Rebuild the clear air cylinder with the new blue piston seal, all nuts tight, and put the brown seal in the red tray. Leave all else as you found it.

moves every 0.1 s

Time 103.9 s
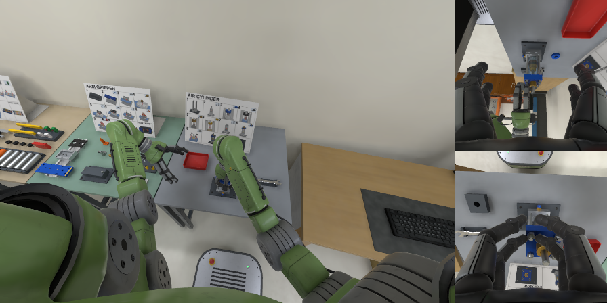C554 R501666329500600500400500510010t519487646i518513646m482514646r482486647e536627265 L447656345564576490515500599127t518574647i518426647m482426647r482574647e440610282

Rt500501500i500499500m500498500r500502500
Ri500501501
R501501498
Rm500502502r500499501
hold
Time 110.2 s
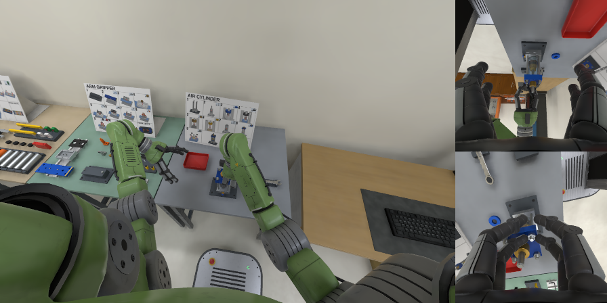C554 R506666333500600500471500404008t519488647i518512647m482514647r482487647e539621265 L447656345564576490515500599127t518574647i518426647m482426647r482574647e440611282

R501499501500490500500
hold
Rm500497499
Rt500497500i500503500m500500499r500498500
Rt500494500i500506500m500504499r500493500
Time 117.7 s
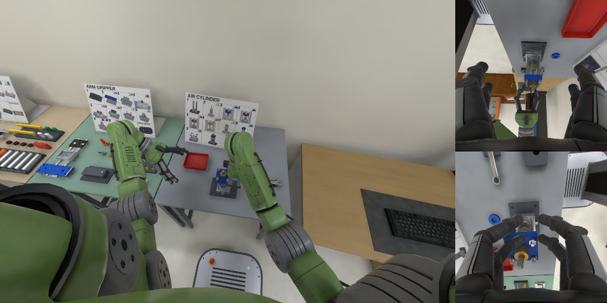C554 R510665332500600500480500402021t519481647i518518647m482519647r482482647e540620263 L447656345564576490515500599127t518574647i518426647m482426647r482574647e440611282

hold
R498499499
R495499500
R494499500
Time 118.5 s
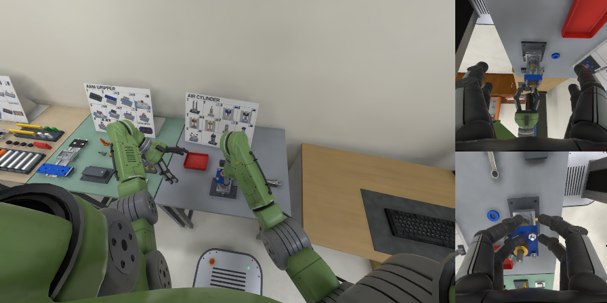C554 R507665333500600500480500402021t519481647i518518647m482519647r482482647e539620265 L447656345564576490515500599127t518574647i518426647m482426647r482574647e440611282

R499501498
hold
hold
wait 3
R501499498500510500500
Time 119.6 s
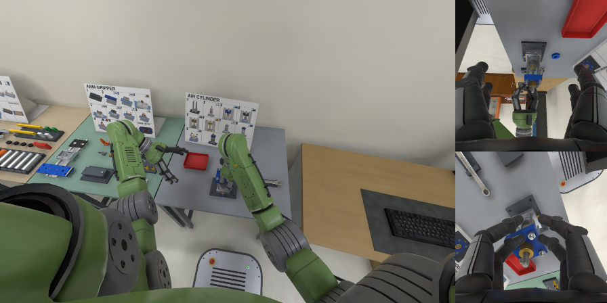C554 R505666331500600500438500422021t519481647i518518647m482519647r482482647e538623264 L447656345564576490515500599127t518574647i518426647m482426647r482574647e440611282

R496499495500544500500
R495500495500544500500
R495500496500543500500
R495499498500543500500e497502502
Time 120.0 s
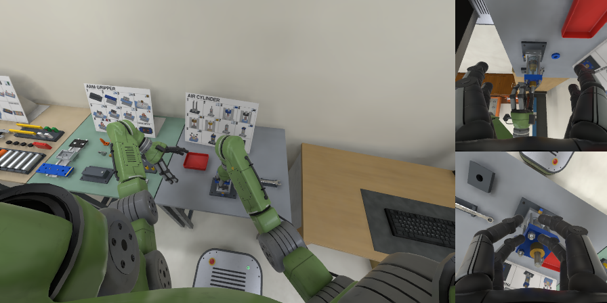C554 R503666330500600500404500474021t519481647i518518647m482519647r482482647e537626264 L447656345564576490515500599127t518574647i518426647m482426647r482574647e440611282

R494499498500544501500e497500503
R495499499500535501500
R498500499500518500500
hold
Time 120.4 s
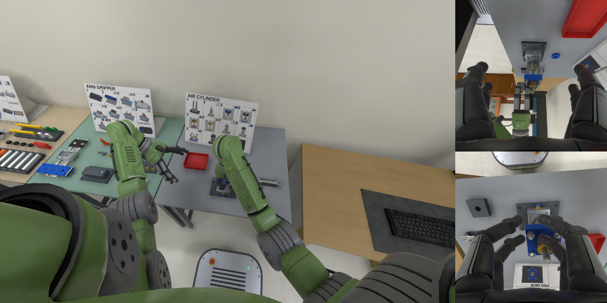C554 R501665330500600500402500520021t519481647i518518647m482519647r482482647e536626265 L447656345564576490515500599127t518574647i518426647m482426647r482574647e440611282

Rm500499500
hold
Rt500506500i500494500m500494500r500505500
hold
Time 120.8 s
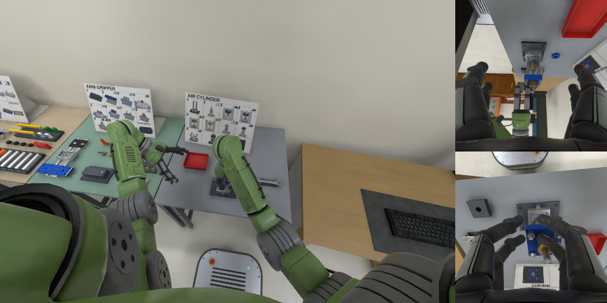C554 R501666330500600500402500520019t519483647i518518647m482517647r482482647e536626265 L447656345564576490515500599127t518574647i518426647m482426647r482574647e440611282

Rr500505500
Rt500505499i500493498m500493498r500507498
Rt500501500i500499500m500499500r500502500
hold
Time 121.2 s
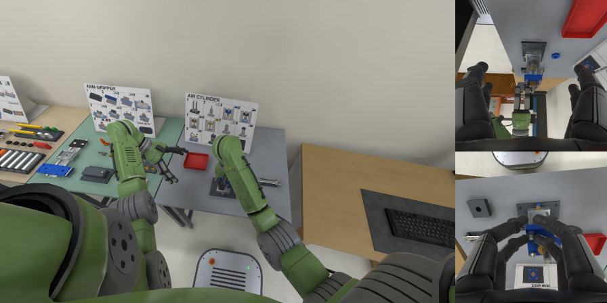C554 R501666330500600500402500520005t519489646i518511646m482511646r482488646e536626265 L447656345564576490515500599127t518574647i518426647m482426647r482574647e440611282

R503499498500490500500
R506499498500472500500i500501500
R507500499500459500500
R508500500500454500500
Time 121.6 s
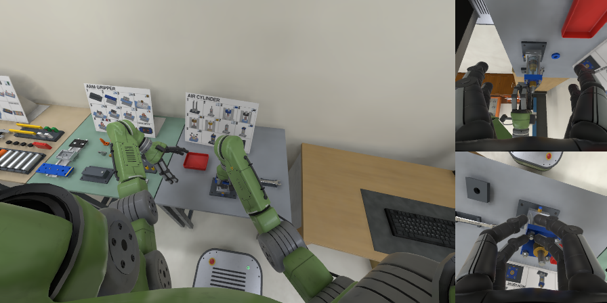C554 R503666329500600500402500479008t519488647i518512647m482512647r482488647e537625264 L447656345564576490515500599127t518574647i518426647m482426647r482574647e440611282

R508500501500453500500
R507499503500453500500
R506499504501453500500
R506499504501453500500
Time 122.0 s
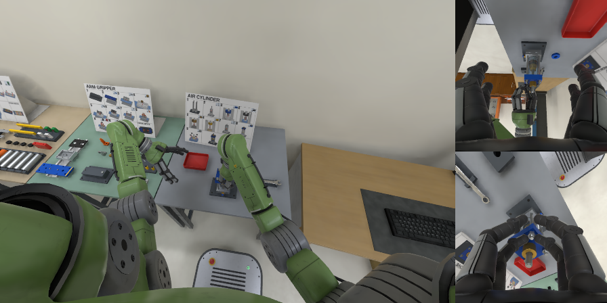C554 R505665331500600500437500422008t519488647i518512647m482513647r482488647e538622264 L447656345564576490515500599127t518574647i518426647m482426647r482574647e440611282

R505499505500454500500
R504499506500454500500
R502499505501463500500
R501500501501481500500m500499499
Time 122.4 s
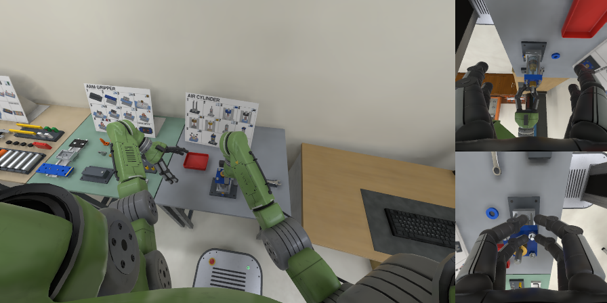C554 R506665333500600500486500401008t519488647i518512647m482513647r482488647e538619265 L447656345564576490515500599127t518574647i518426647m482426647r482574647e440611282

hold
R501499499
hold
Rt500494500i500505500m500505500r500495500
Ri500506500m500506500r500494500
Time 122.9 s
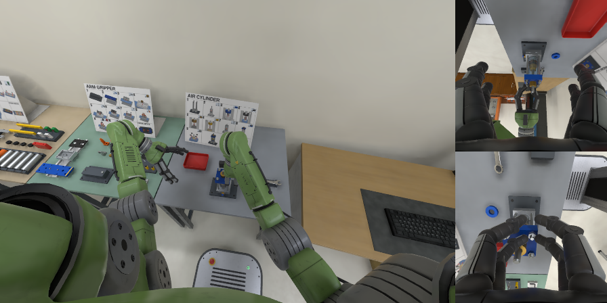C554 R506665334500600500490500400013t519485647i518514646m482514646r482486647e538619265 L447656345564576490515500599127t518574647i518426647m482426647r482574647e440611282

Rm500506500
Rm500503500
hold
hold
R501500497500510500500
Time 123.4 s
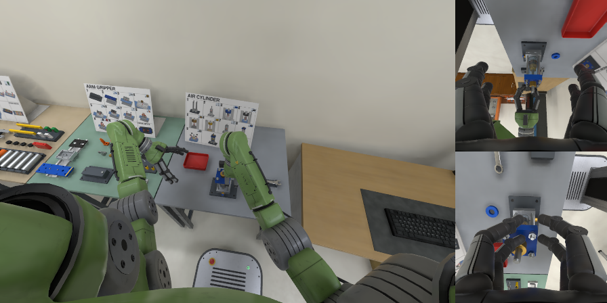C554 R506665334500600500490500400020t519482647i518518647m482518646r482482647e538619265 L447656345564576490515500599127t518574647i518426647m482426647r482574647e440611282

R500500494500528500500
R499500492500541500500
R498499493500546500500
R496499493499547501500
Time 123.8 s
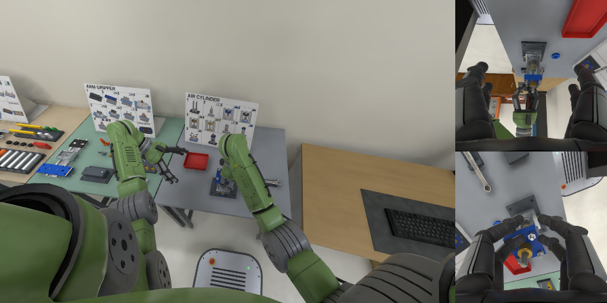C554 R506666331500600500444500417020t519482647i518518647m482518646r482482647e538622264 L447656345564576490515500599127t518574647i518426647m482426647r482574647e440611282

R495499494499547501500
R495500495500546500500
R494499496500546500500
R494500497500547500500
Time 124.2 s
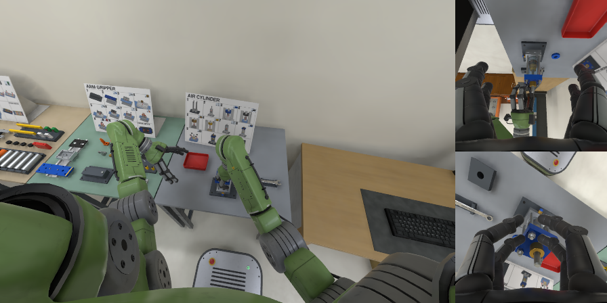C554 R503666330500600500404500470020t519482647i518518647m482518646r482482647e537625264 L447656345564576490515500599127t518574647i518426647m482426647r482574647e440611282

R494499499500547500500
R495499499500537500500
R498499499500518501500
hold
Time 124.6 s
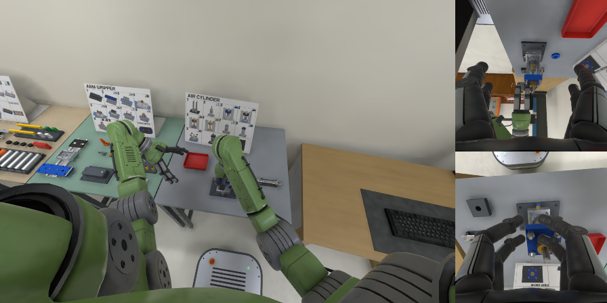C554 R501665330500600500402500519020t519482647i518518647m482518646r482482647e536627265 L447656345564576490515500599127t518574647i518426647m482426647r482574647e440611282

R502500499500500500500
R501499499
Rm500499501
hold
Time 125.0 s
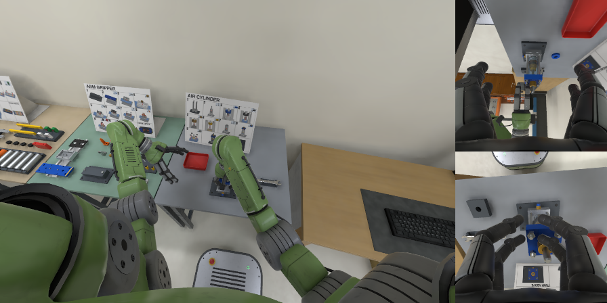C554 R501665330500600500402500520020t519482647i518518647m482518647r482482647e536627265 L447656345564576490515500599127t518574647i518426647m482426647r482574647e440611282

Rt500505500i500495500m500495500r500505500
Rm500494500
Rt500505500i500495500r500505500
Rt500505498i500494498m500493498r500507498
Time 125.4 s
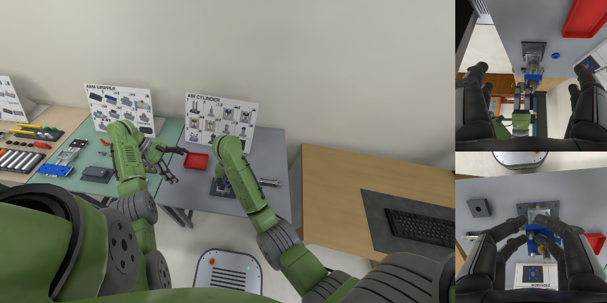C554 R501665330500600500402500520010t519488647i518513647m482513647r482487647e536627265 L447656345564576490515500599127t518574647i518426647m482426647r482574647e440611282

Rt500512495i500483493m500483493r500517493
Rt500499500i500499500m500501500r500500501
R502500498500490500500t500496502i500504502m500503501r500498501
R505500498500472500500m500504501r500497501
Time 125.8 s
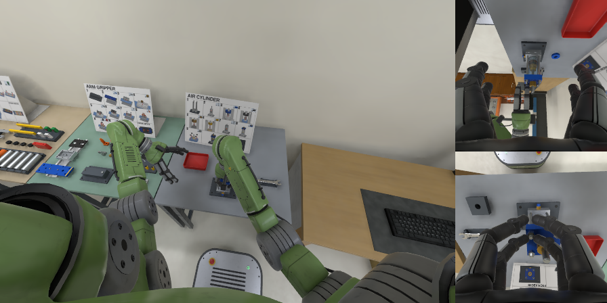C554 R501665329500600500401500510005t519489646i518510646m482511646r482488647e536627265 L447656345564576490515500599127t518574647i518426647m482426647r482574647e440611282

R508500499500459500500m500502501
R508499500500454500500
R508499501500454500500
R507500502500453500500m500499500
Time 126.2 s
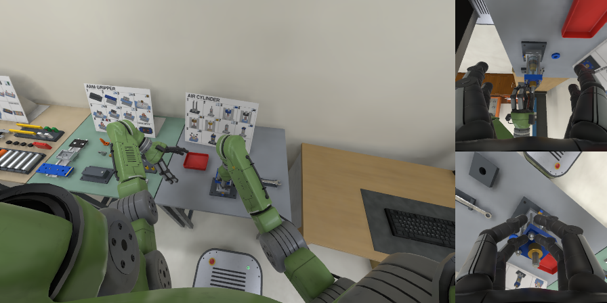C554 R504665330500600500411500455008t519488647i518512646m482513647r482487647e538625264 L447656345564576490515500599127t518574647i518426647m482426647r482574647e440611282

R506500504501453500500r500501500
R506500504501454500500
R505499505500454500500
R504499506500453500500
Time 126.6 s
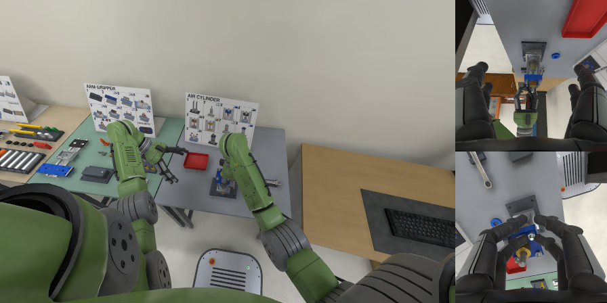C554 R506666332500600500466499406008t519488647i518512646m482513647r482488647e538622264 L447656345564576490515500599127t518574647i518426647m482426647r482574647e440611282

R502499505501463500500
R501499502501481500500
R501499499m500499499
hold
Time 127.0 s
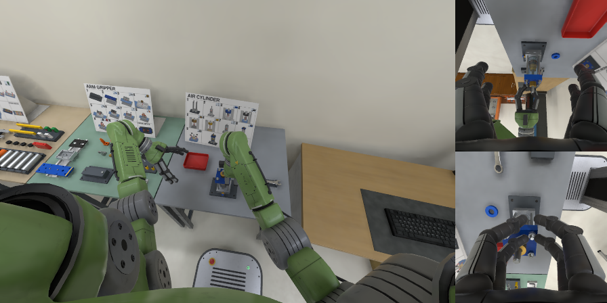C554 R506665333500600500491500400008t519488647i518512646m482512647r482488647e538620265 L447656345564576490515500599127t518574647i518426647m482426647r482574647e440611282

hold
Rt500495500i500505500m500505500r500494500e500494500 Le500501501
R501500499t500494500i500506500m500506500
hold
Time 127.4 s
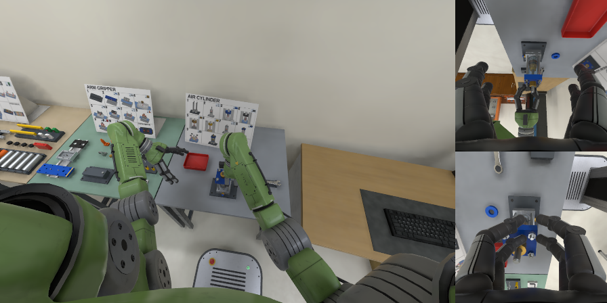C554 R506667333500600500490500400017t519483647i518516646m482516646r482484647e538619265 L447657345564576490515500599127t518574647i518426647m482426647r482574647e440612282

hold
hold
hold
R501499497500510500500
R500499495500528500500
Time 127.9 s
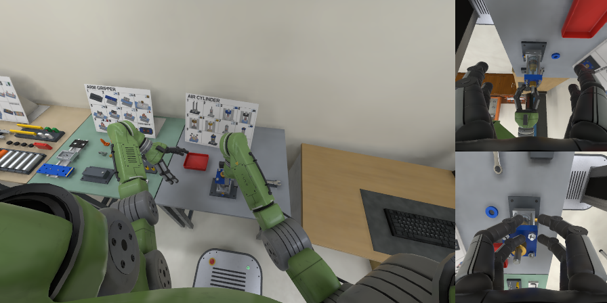C554 R506667333500600500486500401020t519482647i518518646m482518646r482482647e539620264 L447657345564576490515500599127t518574647i518426647m482426647r482574647e440612282

R499499493500541500500
R497499492500546500500
R496500493500547500500
R495500494500547501500
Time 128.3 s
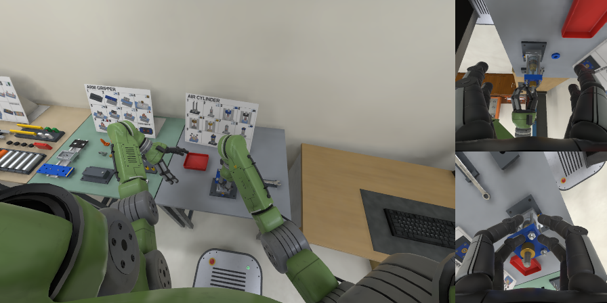C554 R505666331500600500430500428020t519482647i518518646m482518646r482482647e538623263 L447657345564576490515500599127t518574647i518426647m482426647r482574647e440612282

R495500495499546501500
R495499496499546500500
R494499497500547500500
R494499498500547500500
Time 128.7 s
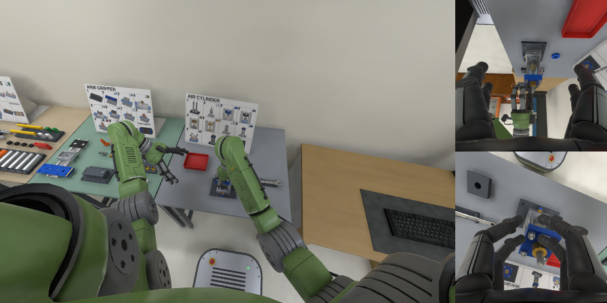C554 R502666330500600500401500487020t519482647i518518646m482518646r482482647e537626264 L447657345564576490515500599127t518574647i518426647m482426647r482574647e440612282

R496499499500537500500
R498499499500519501500
hold
hold
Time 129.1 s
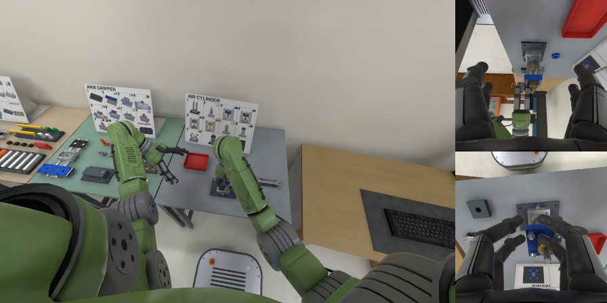C554 R501666329499600500402499521020t519482647i518518646m482518646r482482647e536628265 L447657345564576490515500599127t518574647i518426647m482426647r482574647e440612282

hold
Rt500505500i500495500m500496500r500505500
hold
Rt500505500i500495500m500496500r500505500
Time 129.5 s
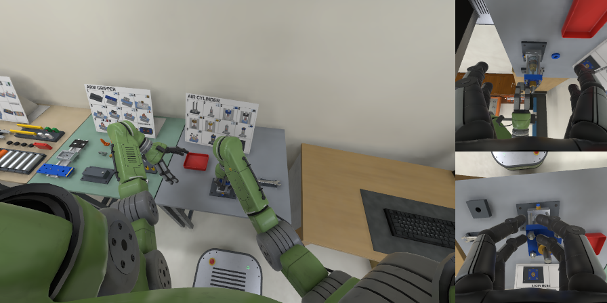C554 R501666329499600500402499520012t519486647i518514647m482515646r482486647e536628265 L447657345564576490515500599127t518574647i518426647m482426647r482574647e440612282

Rt500504499i500495499m500496499r500505498
Rt500513495i500483493m500483493r500518492
Rt499500500i500499500m500498500r500501500
Rt500497502i500503502m500502502r500498502
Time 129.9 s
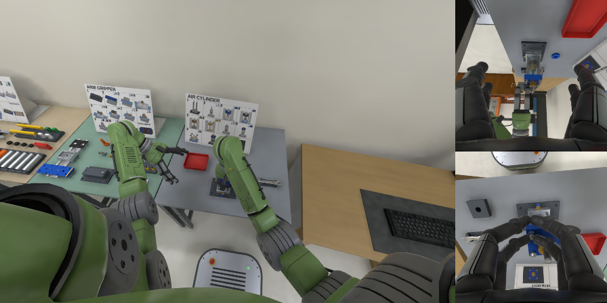C554 R501666330499600500402499520000t518491645i518507645m482511645r482490646e536628265 L447657345564576490515500599127t518574647i518426647m482426647r482574647e440612282

Rt500495502m500503502r500496502
R502500499500490500500
R505500499500472500500
R508499499500459500500i500501500
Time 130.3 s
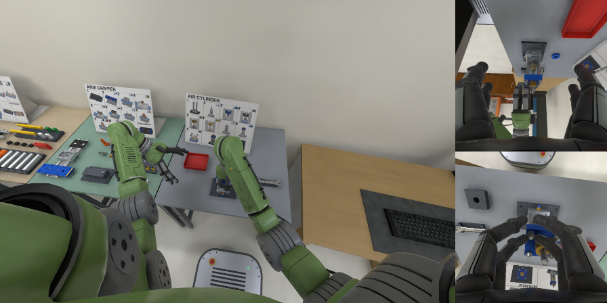C554 R502667330499600500400499495007t518488647i518511647m482513647r482487647e537627264 L447657345564576490515500599127t518574647i518426647m482426647r482574647e440612282

R509499500500454500500r500501500
R508499501501453500500
R507500502501453500500
R506500503501453500500m500499500
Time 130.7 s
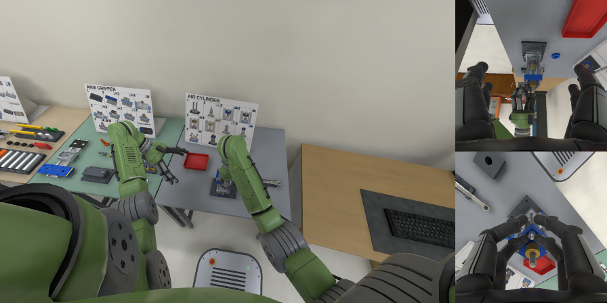C554 R505666331499600500425499434008t518488647i518512647m482513647r482488647e538624264 L447657345564576490515500599127t518574647i518426647m482426647r482574647e440612282

R506500504500453499500
R505499505500454499500
R503499506501454500500
R502499505501463501500
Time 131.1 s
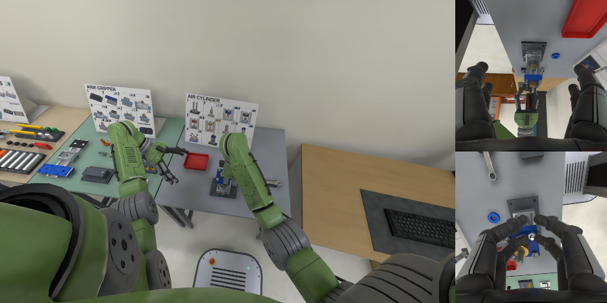C554 R506666333500600500481500402008t518488647i518512647m482513647r482488647e538621265 L447657345564576490515500599127t518574647i518426647m482426647r482574647e440612282

R502499502500481500500
hold
hold
Rm500499499
Rt500495500i500505500m500504499r500495500
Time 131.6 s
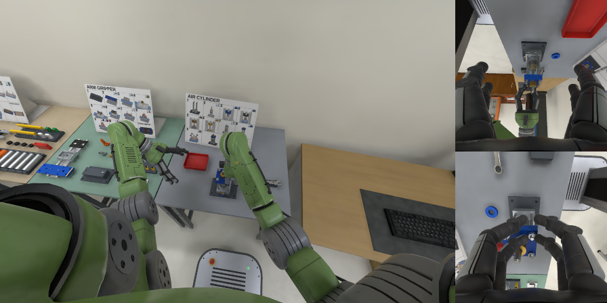C554 R507666334500600500491500400008t518488647i518512647m482513647r482488647e538620265 L447657345564576490515500599127t518574647i518426647m482426647r482574647e440612282

Rt500494500i500506500m500506499r500494500
hold
hold
Rm500501501
hold
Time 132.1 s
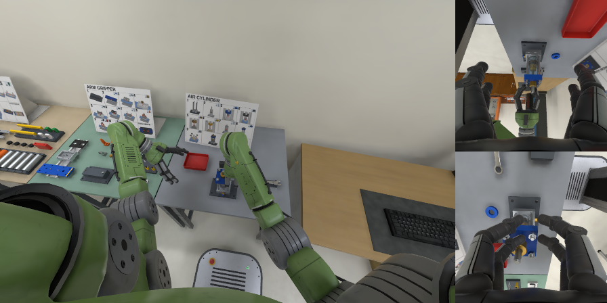C554 R507666334500600500490500400020t518482647i518518647m482518646r482482647e538620265 L447657345564576490515500599127t518574647i518426647m482426647r482574647e440612282

R500499497501510500500
R499499494500528500500
R499500492500541500500
R498500492500546501500
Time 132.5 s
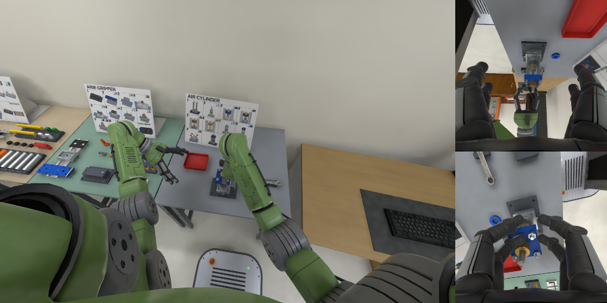C554 R506666332500600500458500409020t518482647i518518647m482518647r482482647e538622264 L447657345564576490515500599127t518574647i518426647m482426647r482574647e440612282

R497500493500547501500
R495499494500547500500
R494499495499547500500
R494499496499546500500
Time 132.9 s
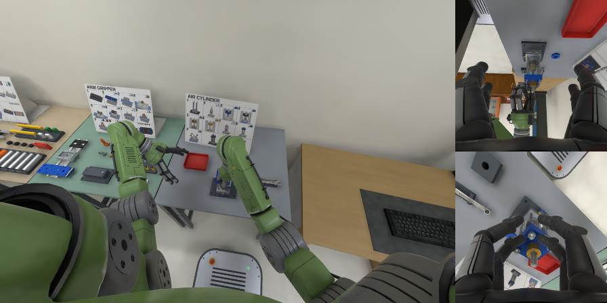C554 R504666330500600500411500455020t518482647i518518647m482518647r482482647e538626264 L447657345564576490515500599127t518574647i518426647m482426647r482574647e440612282

R494499497500546500500
R494500498500547500500
R495500499500537501500
R498500499500519501500
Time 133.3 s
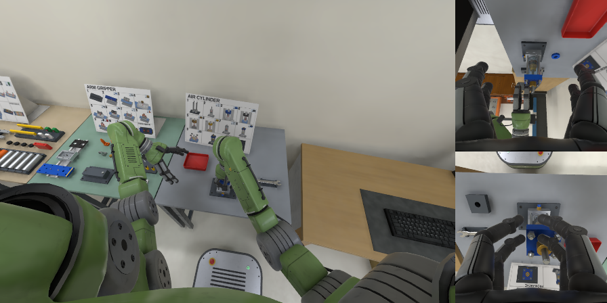C554 R501666330500600500401500516020t518482647i518518647m482518647r482482647e536628265 L447657345564576490515500599127t518574647i518426647m482426647r482574647e440612282

hold
R501499499
hold
Rt500505500i500494500m500494500r500506500
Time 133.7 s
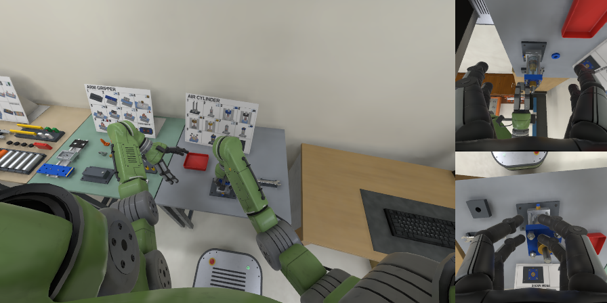C554 R501666330499600500402499520020t518482647i518518647m482518647r482482647e536628265 L447657345564576490515500599127t518574647i518426647m482426647r482574647e440612282

hold
Rt500502499i500498499m500497499r500503499
Rt500510496i500486494m500486494r500515494
Rt500502500i500499500m500499500r500501500
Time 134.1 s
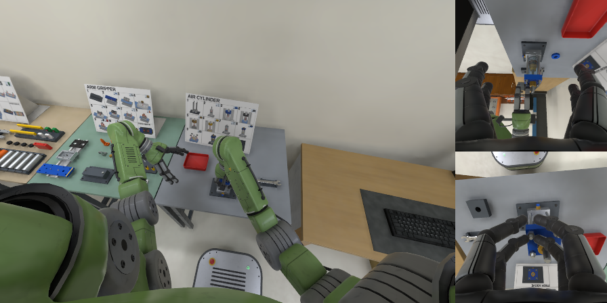C554 R501666330499600500402499520002t518490645i518508644m482509645r482490645e536628265 L447657345564576490515500599127t518574647i518426647m482426647r482574647e440612282

Rt500500501r500499501
R502499498500490500500
R505500498500472500500r500498501
R508500499500459500500r500499500
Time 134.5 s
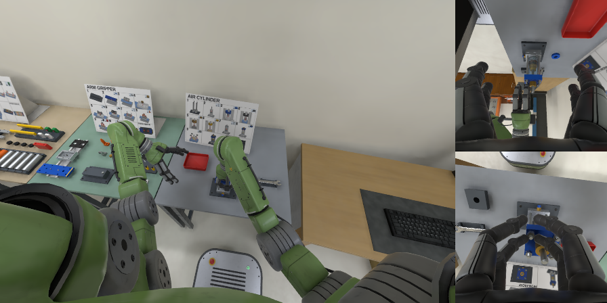C554 R502667329499600500400499495008t518488646i518512647m482512647r482488647e537628265 L447657345564576490515500599127t518574647i518426647m482426647r482574647e440612282

R508500500500454500500
R508499502501453500500
R507499503501453500500
R507499503500453500500
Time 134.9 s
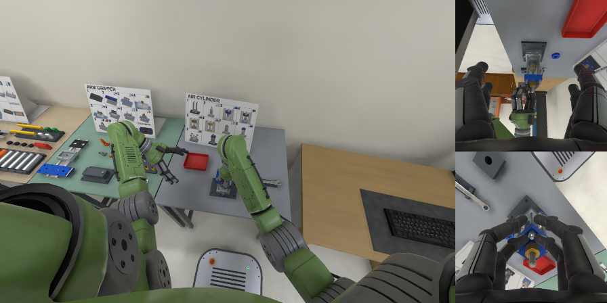C554 R505666331499600500425499434008t518488646i518512647m482513647r482487647e538625264 L447657345564576490515500599127t518574647i518426647m482426647r482574647e440612282

R506499504500454499500
R504499505501454500500
R503499506501453500500m500499500
R503499504501463500500
